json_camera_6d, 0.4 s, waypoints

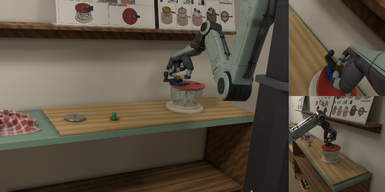R 152 -74 1635, -8 96 26, -72 -23 65, 11, tips 23 36 128, 24 77 130, 8 55 75, -14 51 67. Camera 1303, 7 -96 -25
{"arm": {"position": [0.152, -0.074, 1.635], "rotation": [-0.688, 0.136, -0.713, -0.722, -0.232, 0.652], "gripper": 0.011, "thumb": [0.023, 0.036, 0.128], "index": [0.024, 0.077, 0.130], "middle": [0.008, 0.055, 0.075], "ring": [-0.014, 0.051, 0.067]}}

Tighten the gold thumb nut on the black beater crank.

{"arm": {"position": [0.154, -0.071, 1.636], "rotation": [-0.875, 0.060, -0.481, -0.479, -0.262, 0.838], "gripper": 0.000, "thumb": [0.024, 0.043, 0.125], "index": [0.026, 0.066, 0.126], "middle": [0.008, 0.054, 0.076], "ring": [-0.014, 0.051, 0.067]}}
